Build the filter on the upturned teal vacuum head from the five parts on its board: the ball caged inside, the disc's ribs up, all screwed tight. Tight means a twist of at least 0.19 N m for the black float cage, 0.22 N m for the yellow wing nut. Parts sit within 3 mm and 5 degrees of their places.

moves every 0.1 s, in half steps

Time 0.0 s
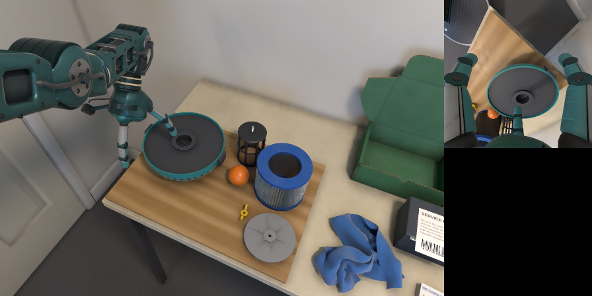C552 R445652379500600500527500596148t500416653i573542653m427542653e439569335

hold
B505500494
B518500480
R502502502 B534499462
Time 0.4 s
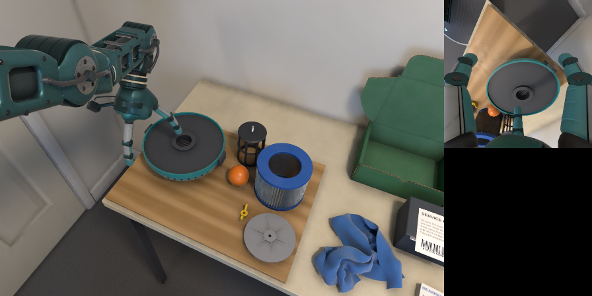C552 R451651381500600501531499595148t500416653i573542653m427542653e442569338

B544498451
B544498452
R506504506 B534499465
B517500483
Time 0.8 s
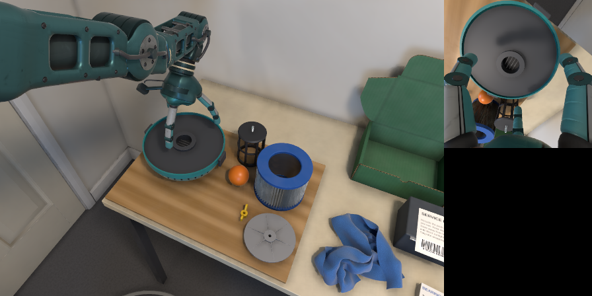C552 R473653394500600499542501591148t500416653i573542653m427542653e459569350

R490490486
R486488482
hold
hold
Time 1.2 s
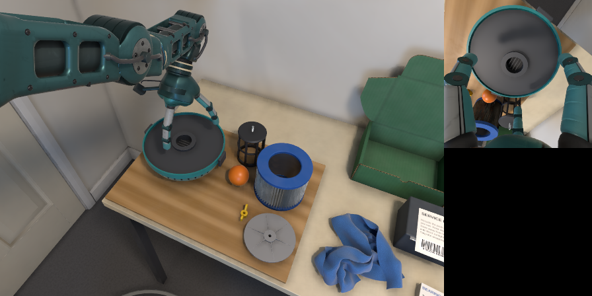C552 R472651391500600501542499591148t500416653i573542653m427542653e460570351

hold
hold
hold
hold
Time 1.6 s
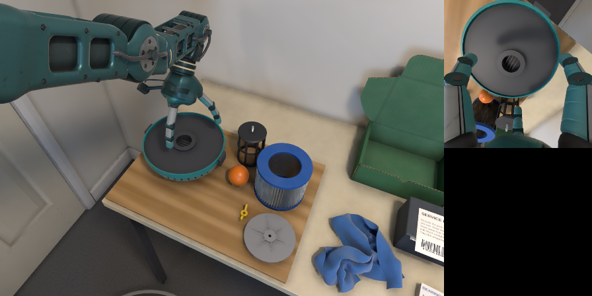C552 R473653393500600500542500591148t500416653i573542653m427542653e460570351

hold
hold
R506498510502496500500t500505500i496498500m504498500
R514496520506492500500t500511500i491495500m509495500
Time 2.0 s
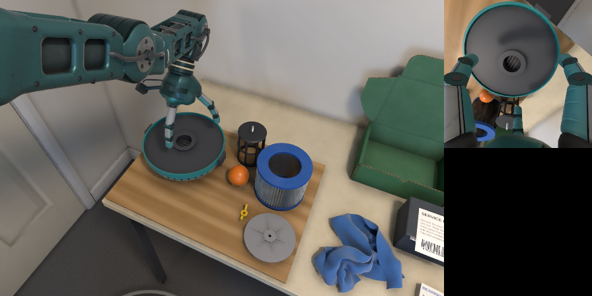C552 R474652394500600501540499592145t500419653i570540653m430540653e460569351

R527488527514484498500t500511500i490494500m510494500
R539480527520474498500t500509500i491495500m509495500
R551474529522464496500t500506500i491495500m509495500
R559470529524456493500t500505500i491495500m509495500
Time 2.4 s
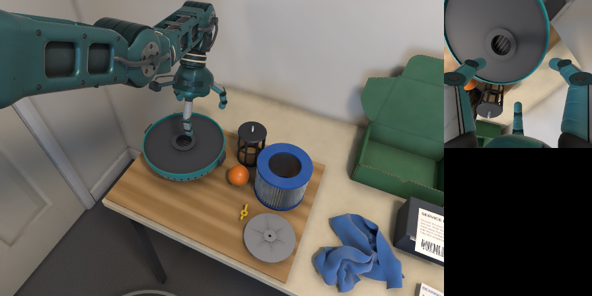C552 R482647400500599515520485597118t500431653i558533653m442533653e462570349

R562472521522448492500t500505500i491495500m509495500
R560476505516444492500t500507500i491495500m509495500
R558480485510442490500t500508500i491495500m510495500
R551486463502442488500t500508500i490494500m510494500
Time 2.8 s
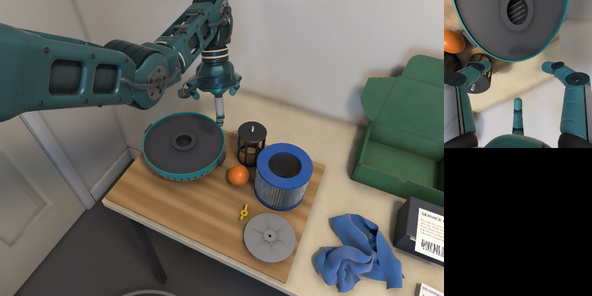C552 R495642400497597525479475594095t500440653i547527653m454527653e464576344

R547496441494444486500t500508500i490494500m510494500
R546502425488444486500t500508500i491495500m505497500
R544504409482446488500t500508500i495497500m505497500
R540500399478452490500t500509500i497498500
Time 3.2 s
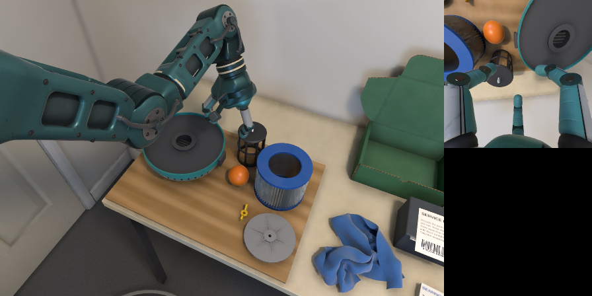C552 R505642383498599515442487580075t500450653i537522653m462522653e464586333

R530498405476462493500t500503499i495497499m505497499
R522496422478470494500t500514497i480489494m520488494
R511496448484480496500t500504500i501500500m501500500
R505498470492490498500t500502501m495503501
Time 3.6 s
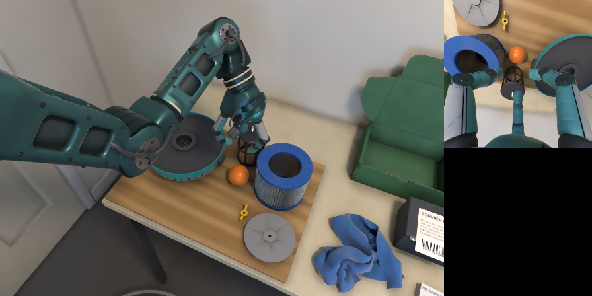C552 R509641368500600501427499568056t500460652i529517651m471517651e462593324

R502500486496496498500
R500498496
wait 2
R500500500
hold
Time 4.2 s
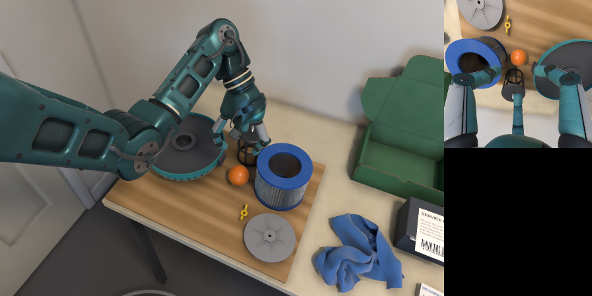C552 R509641367500600500426500568067t500458653i536521653m464521652e461593323

R500502500
R498506498508510498500
R496510496518520496500
R496514494524524495500
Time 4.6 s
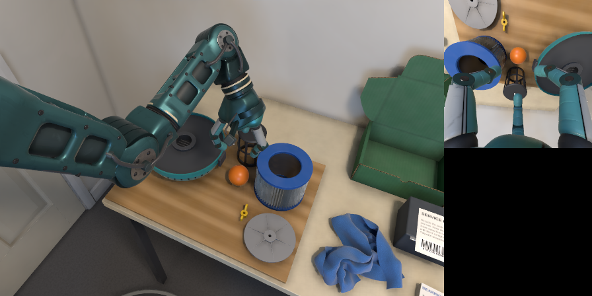C552 R509643367503600508433495574067t500458653i536521653m464521652e460595321

R498514496524526497500
R498514496524526497500
R498514496524524497500
R498516498524522499500
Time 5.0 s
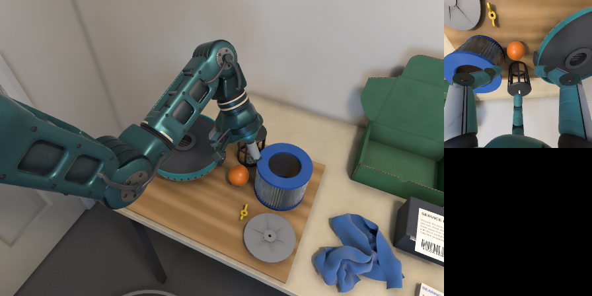C552 R508646366507597525447483583067t500458653i536521653m464521652e458599314

R500518498520518502500
R500530500512510500500
R500544500504504500500
R498558500
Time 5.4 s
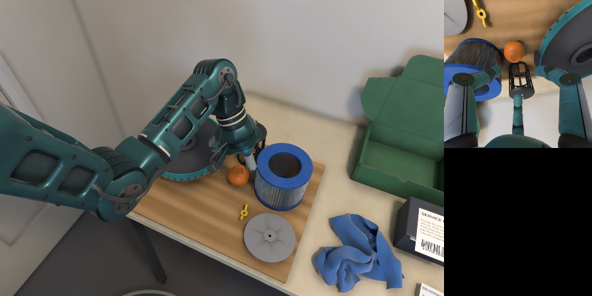C552 R509653366509594532453476585067t500458653i536521653m464521652e456600311

R498562500
R500552500
R500534500
R500518498
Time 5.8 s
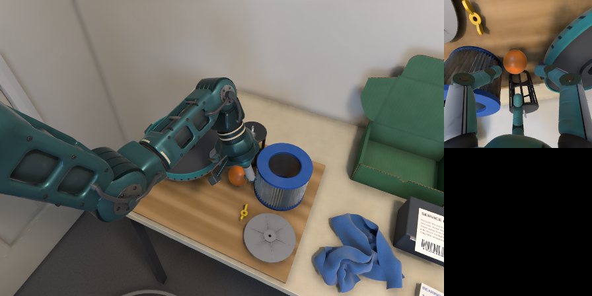C552 R508662366509595531453476585067t500458653i536521653m464521652e456601310

R500510498
R500504500
hold
hold
hold
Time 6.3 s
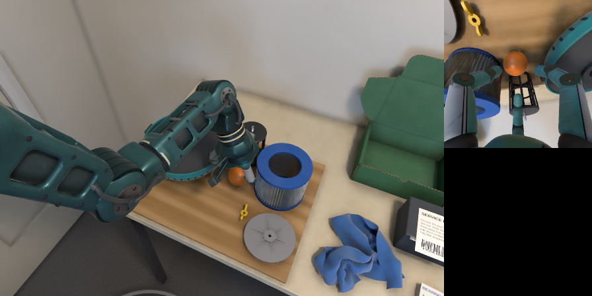C552 R508664366509595531453476585067t500458653i536521653m464521652e456601310

R500516500
R500534500
R500546500
R500548500
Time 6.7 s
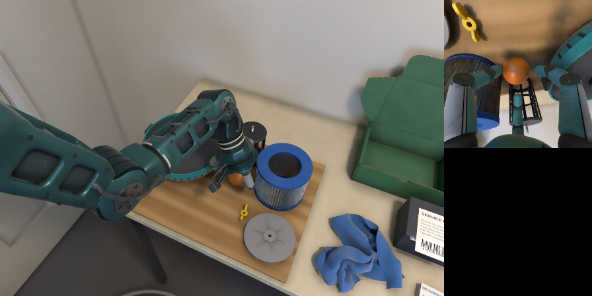C552 R508671366509595531453476585067t500458653i536521653m464521652e456600311

R500540500
R500528500
R500516498
hold
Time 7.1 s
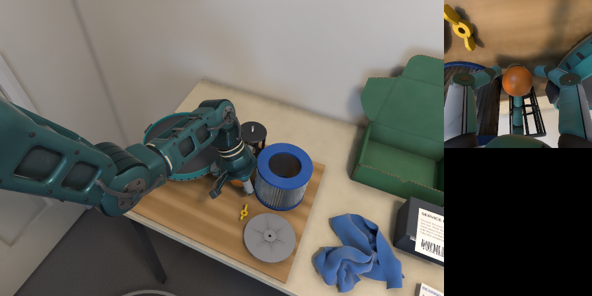C552 R508676366509595531453476585067t500458653i536521653m464521652e457600312

hold
hold
Rt500503500i497498500m502499500
R500502500t500509500i492496500m507496500
Rt500502500i498499500m502499500
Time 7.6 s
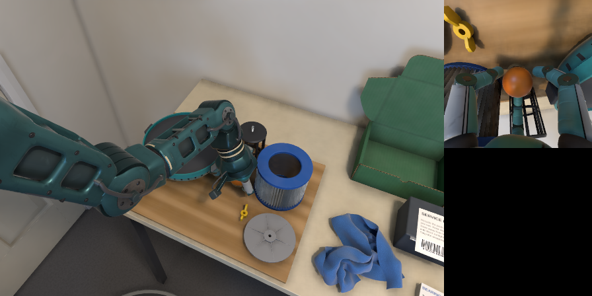C552 R508676366509595531453476585057t500464653i532518653m468519652e457600312

Rt500507498i491495498m509495498
Rt500505500i496498500m503498500
Ri496498500m499500500
Rt500504499i494497499m506497499
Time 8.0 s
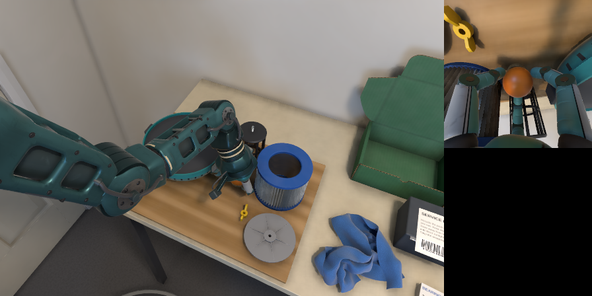C552 R508676366509595531453476585054t500466653i530517653m468518652e457600312

Rt500510496i487492495m514492495
Rt500515494i481489492m521488492
hold
Rm519489493
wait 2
R500480500
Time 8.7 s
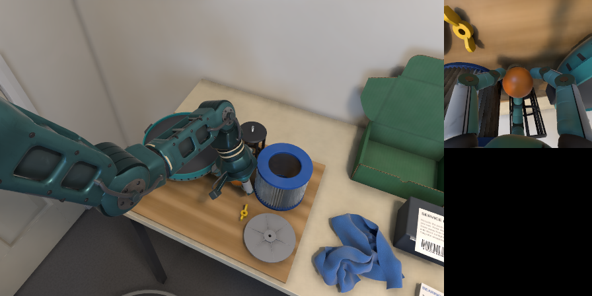C552 R508676366509595531453476585051t500467652i529516652m470517652e457600312

R502456500
R498432500
R490416506498500500500
R470414521494494500500
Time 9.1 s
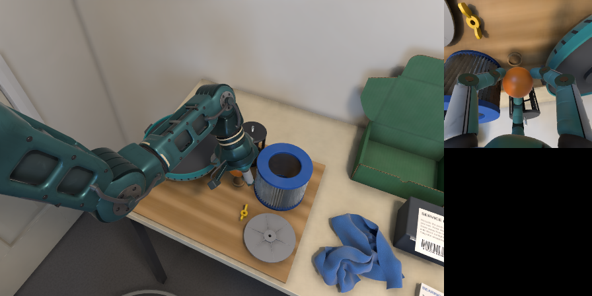C552 R508663366509595531453477585051t500467652i528516652m470517652e456601310

R449424535488488500500
R429452550480484500500
R417480562476480503500
R409498564474478505500
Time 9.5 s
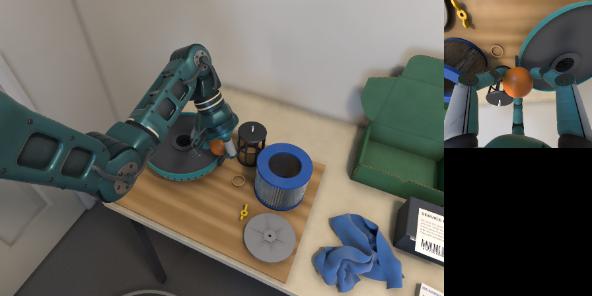C552 R494653375506598520444487582051t500467652i528516652m470517652e453598319

R409502562476478505500
R413504556478478504500
R425506548482482504500
R447510535486486504500
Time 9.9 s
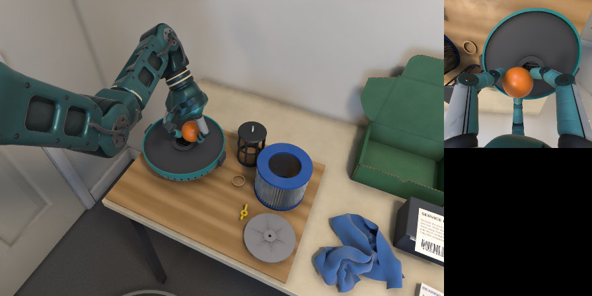C552 R476654387502600504432498574051t500467652i528516652m470517652e448591333

R466512521492490504500
R484510508
R494504502
R498500500500500500500
